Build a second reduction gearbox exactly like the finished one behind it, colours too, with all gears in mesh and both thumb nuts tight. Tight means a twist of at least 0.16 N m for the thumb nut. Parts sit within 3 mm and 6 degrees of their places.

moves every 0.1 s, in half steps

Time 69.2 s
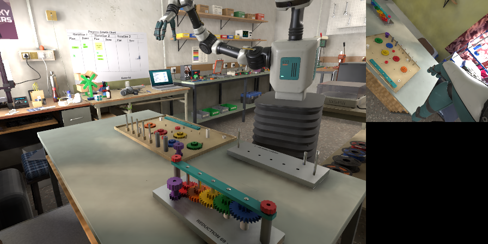C518 R481486564500600500444500417096t515488623i521606624m504606625r487607622l472604602e541492617

R502496499
hold
Ri501500500r500489501l500498501
Ri502500500m501500500r500458494l502476507
Ri502500500m502500500r502437467l506446496
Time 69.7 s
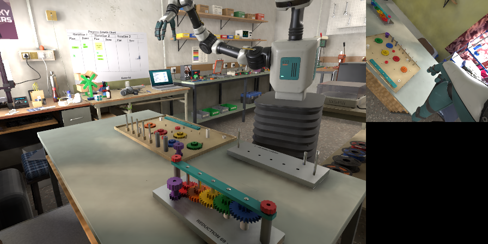C518 R481486564500600500444500417096t515488623i522605624m504606625r487577620l473589608e541492617

Rr503449447l507439468
Rr502476456l505461455
Rl501489465
Rr500500496l500501484
Rr500500498l500501494
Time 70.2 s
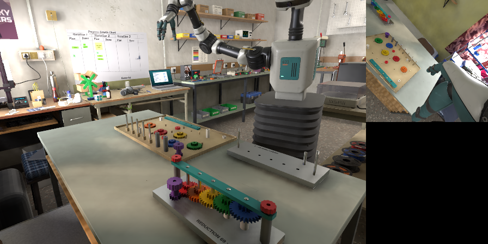C518 R481486564500600500444500417096t515488623i523606624m506606625r490539570l478539562e541492617

R504492498r500501496l501500497
R504482500e498490501
R505468502r500500498e499476503
R504454500r500500499e500460506
R503446501e510438509
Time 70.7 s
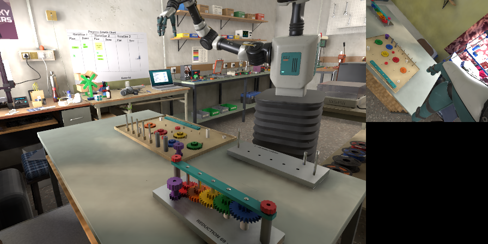C518 R481479565500600500444500417096t515488623i523606624m506606625r490540566l479539560e543485618

R502436499498500501500e521416509
R501438497e520418507
R503446497e510436504
R501454497e503450503
R500460496e501458502
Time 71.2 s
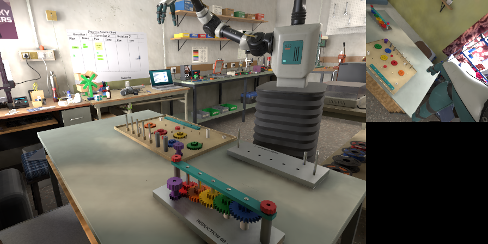C518 R481465565500600499444499417096t515488623i523606624m506606625r490540566l479539560e547466620

R500462496e499460503
R501458497e501456502
R501456497e501456502
R503458497e498458501
R501460497e498460501
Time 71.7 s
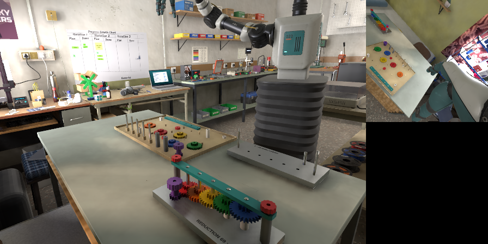C518 R481455565500600499444499417096t515488623i523606624m506606625r490540566l479539560e549454621

R501460497e500458500
R500462496502500499500e498460501
R500460496e496462500
R500462496e488474503
R500472496e486488502
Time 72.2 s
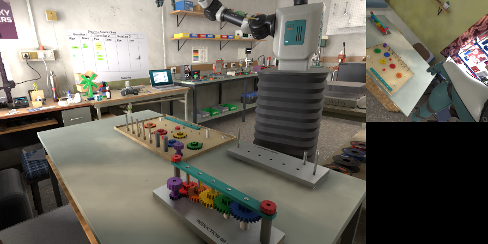C518 R481446565500600500444500417096t515488623i523606624m506606625r490540566l479539560e548443621

hold
hold
hold
hold
hold
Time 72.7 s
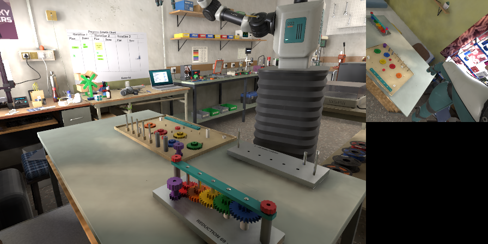C518 R481446565500600500444500417096t515488623i523606624m506606625r490540566l479539560e547443621

hold
B502498500
B508489500
B517476500
B526466500
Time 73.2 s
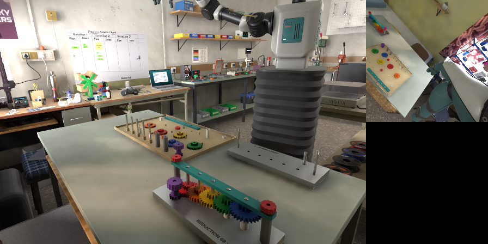C518 R475445565500600500444499417096t515488623i523606624m506606625r490540566l479539560e541443621

B529462500
B527464500
B520472500
B510486500
hold
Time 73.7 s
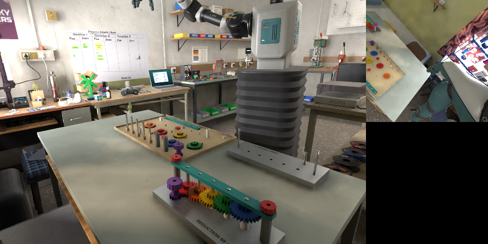C518 R453447563501600500444501417096t515488623i523606624m506606625r490540566l479539560e522443621

hold
hold
hold
hold
hold
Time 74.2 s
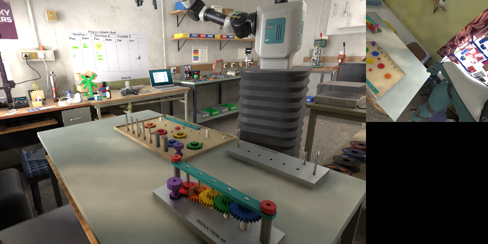C518 R455446564501600500444500417096t515488623i523606624m506606625r490540566l479539560e522443620

hold
hold
hold
hold
R499498498
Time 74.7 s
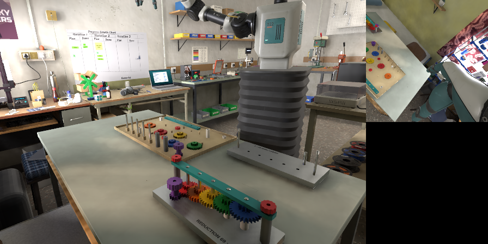C518 R456445563500600500444500417096t515488623i523606624m506606625r490540566l479539560e522443620

R495502498
R490508496
R484514492498502501500
R476520490496504502500
R468528490496506502500
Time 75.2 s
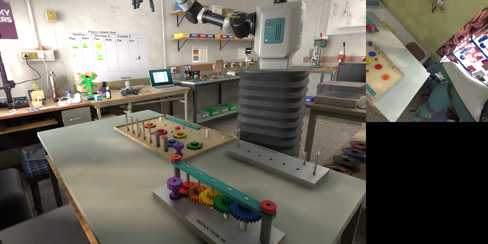C518 R451449563500600498442498418096t515488623i523606624m506606625r490540566l479539560e520446619

R460536486496506502500
R454546482496506502500
R448554478496508502500
R444562475496510500500
R445570471496510500500
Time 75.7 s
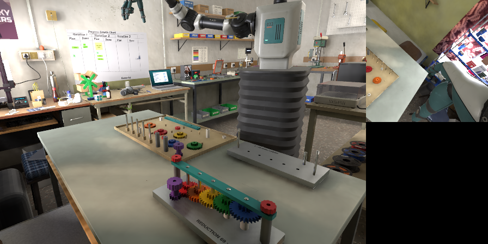C518 R438463558500600494437495423096t515488623i523606624m506606625r490540566l479539560e512457614

R445578466496510502500e464580459
R445588460496510502500e462590451
R449594454496510500500e469586446
R453602448497512499500
R461604442500512500500
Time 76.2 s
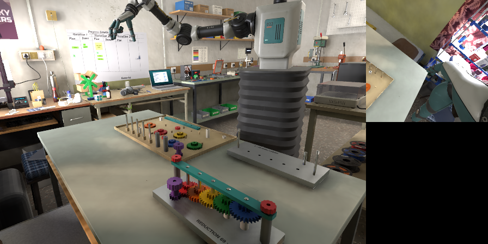C518 R424488547500600491430493429096t515488623i523606624m506606625r490540566l479539560e504478602

R468606438500510500500
R477610434500508500500
R486610428502508499500
R493608425503508501500
R502604421504508500500
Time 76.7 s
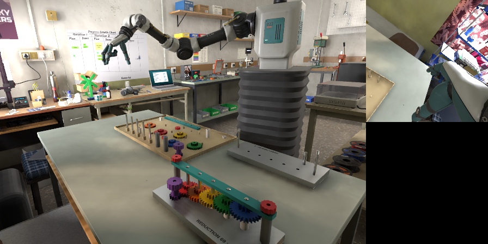C518 R419516530500600491425495434096t515488623i523606624m506606625r490540566l479539560e503499585

R511600422504506500500
R519594421504504500500
R523586424504502500500
R528578426504502500500
R532568431504502500500
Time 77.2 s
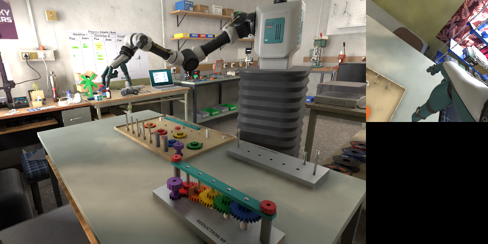C518 R423540510501600495423498437096t515488623i523606624m506606625r490540566l479539560e508514566

R534560436504500500500
R534552441504498500500
R533542448505500502500
R531534455
R527526465503498501500
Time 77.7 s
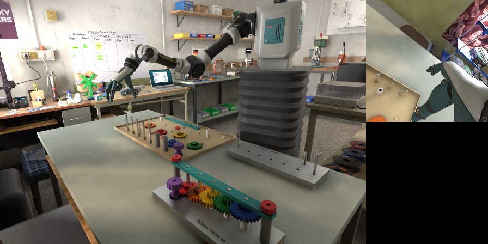C518 R431553496500600499423500436096t515488623i523606624m506606625r490540566l479539560e515522554

R520518475
R515508483
R510502492
R506498498
hold
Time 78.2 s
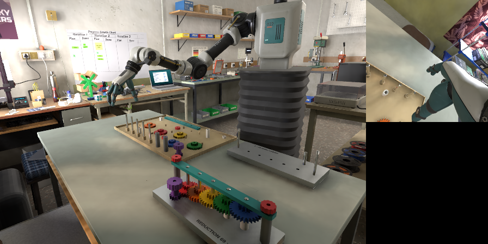C518 R433555493500600500423500436096t515488623i523606624m506606625r490540566l479539560e517524551

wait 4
R504492500
R505490502
hold
hold
hold
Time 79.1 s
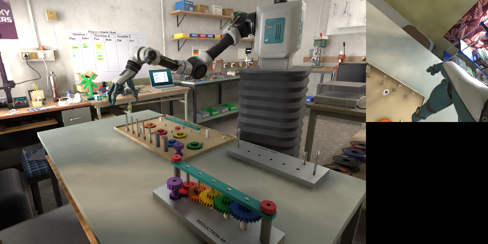C518 R433554493501600500423500436096t515488623i523606624m506606625r490540566l479539560e517524551

R504502500t500506501i500491501m500493500
R504510500t500512501i500485501m500488500
R504522500t500513501i501486501m500488500
R504528500t500513500i501489500m500488500
R504532500t500512500i500489500m500488500
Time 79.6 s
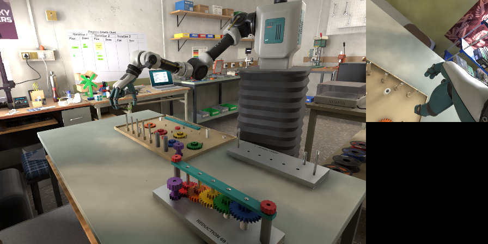C518 R433560493501600500423500436070t515504624i524587626m506590625r490540566l479539560e518525552

R504532500t500513500i500489500m500488500
R503534501t500513500i500489500m500488500
R503534501501500502500t500511500i500495500m500488500
R503532501t500503500i500494500m500495500
R502528499t500502500m501496500
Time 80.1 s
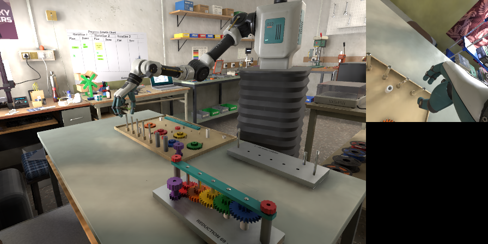C518 R433569493500600500423500436041t515518624i524574626m506575625r490540566l479539560e520527551

R502522499t500499500i500499500m501499500
R504514498t500508499i499496499m500495499r500501499l500500499
R504506500t500503500i500499500m500499500r500501500
Rt500508499i500495499m500496499r500500499
Rt500499500i500501500m500501500r500500501
hold
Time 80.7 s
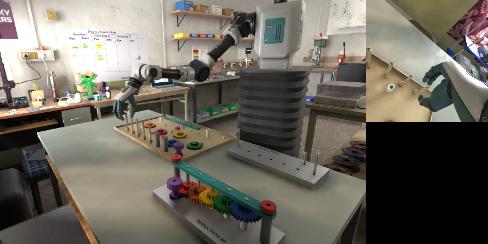C518 R433573493500600500423500436030t515525624i524570625m506570625r490540566l479539559e520528550

hold
R504496500t500503500i500496500m500496500
R505496502i500496500
Ri500496500
Rt500503500i500496500m500496500
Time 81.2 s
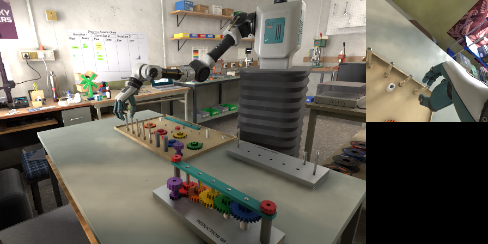C518 R434573493500600500423500436027t515526624i523568625m506568625r490540566l479539559e520528550

R504496500
Rt500503500
Rr500500499
Rt501512497i500494498m500495498r500500497l500501499
Rt500503500i500498500m500499500r500500499l501500500
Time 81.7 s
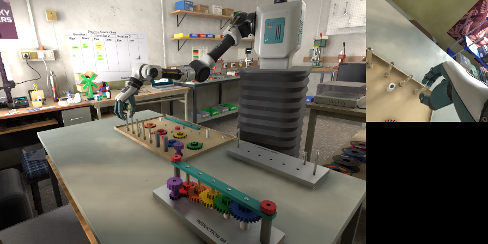C518 R434573493500600500423500436018t516531623i523564625m506564624r490540565l479539559e521528551

Ri500497501m500497501r500500501l500500501
Rt499498502m500498502
Rt499501501i500496500m500496500
Rt500503501i500494500m500495500
Rt500505500i500494500m500495500
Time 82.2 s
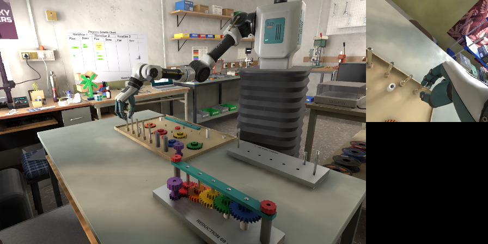C518 R434573493500600500423500436010t515534625i523558625m506559625r490540566l478539560e521528551

Rt500505500i500495500m500495500
Rt500506500i500494500m500495500
Rt500505500m500495500
Rt500504499i500497499m500498499
Rt501512495i498495497m499495496r500500498l501500498
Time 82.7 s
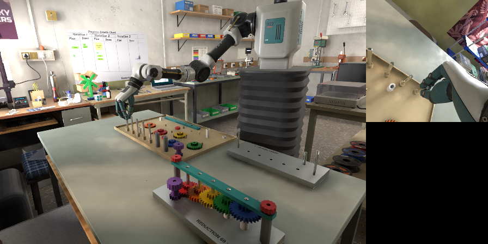C518 R434573493500600500423500436000t515538625i524552626m507554626r490540566l478539560e521528551

Rt502520491i498492495m499492494r500500497
Rt502520491i498492496m499490495l501500497
Rt501511496i499495498m500495498r500500497
Rr500500497l501500497
Rt501509496i498495498m500497499r500500497
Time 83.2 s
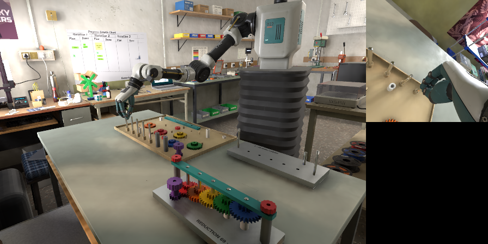C518 R434573493500600500423500436000t516546622i524550624m506549623r490540562l479539556e521528551

Rt501511496i498494498r500500497l500500498
Rt501511495m500496498r500500497l500500498
Rt501512495l500500498
Ri498493497m500496498r500501498l500501498
Rt501513494r500501498
Rm499495498l500501499
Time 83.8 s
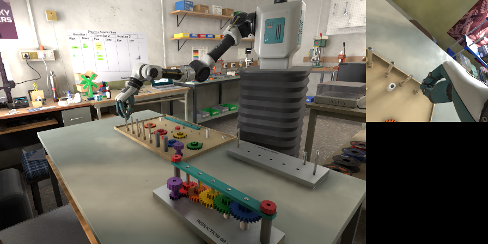C518 R434573493500600500423500436000t516546622i523549624m506548623r490541558l479540552e521528551

Rr500501499l500501499
Rt502514494i498493497
Rt502514494
Rt501505497i500501499m500503499r500500501l500500501
Rt500489501i503516502m501515502r500499504l501499505
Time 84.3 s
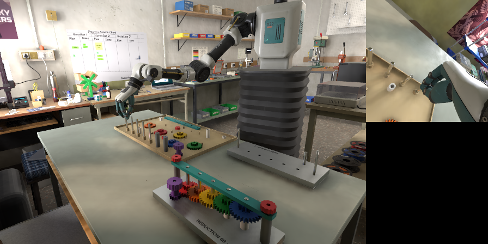C518 R434573493500600500423500436000t515547622i523549624m505549622r490541557l478541552e521528550

Rt500477502i501521501m501521502r500499508l500499505
Rt500475503i501519502r500499508l500499505
Ri499513500m501514501l500499504
Rt500494500i499506500m500506501
Ri500502500
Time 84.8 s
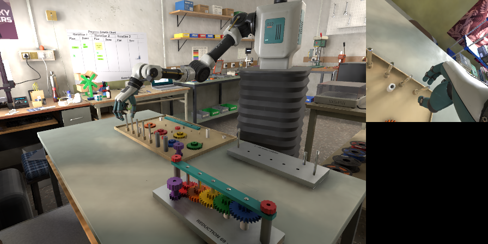C518 R434573493500600500423500436036t515522624i523573625m506573625r490540566l479539559e521528550

hold
hold
hold
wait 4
R502492499
R504486498
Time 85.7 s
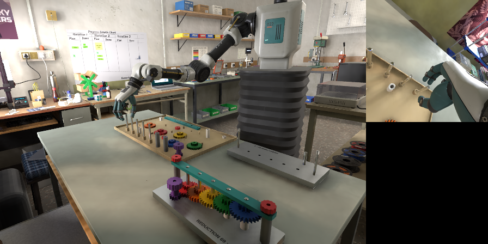C518 R434573493500600500423500436036t515522624i524572626m506573626r490540566l479539559e521528550

R504478498
R502472499
R500470500
R499470498
R499476498
